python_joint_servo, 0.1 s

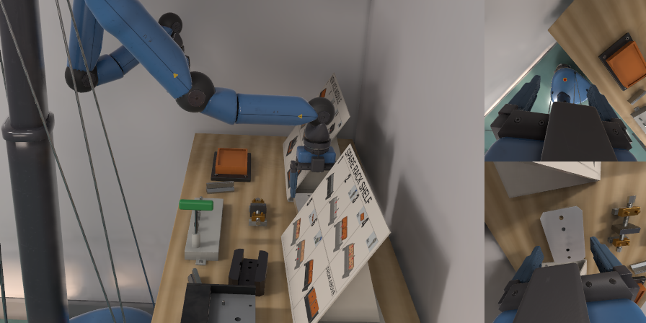R joints -2 33 53 0 -86 97, 623 -196 944, 0 1 -100, -100 9 0, 94. L joints 29 -19 137 0 -111 0, 296 334 1051, 12 6 -99, 48 -88 0, 94. Torso joints 845. Base. Camera 205 -1689 1700, 14 90 -40, 99 -13 4
right.servo_j([-0.034, 0.577, 0.927, 0.005, -1.503, 1.697])
right.gripper.move(0.094)
left.servo_j([0.503, -0.324, 2.391, 0.004, -1.935, -0.002])
left.gripper.move(0.094)
torso.move(0.845)
base.move(0.000, 0.000, 0.000)

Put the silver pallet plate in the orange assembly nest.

right.servo_j([-0.032, 0.580, 0.895, 0.006, -1.474, 1.695])
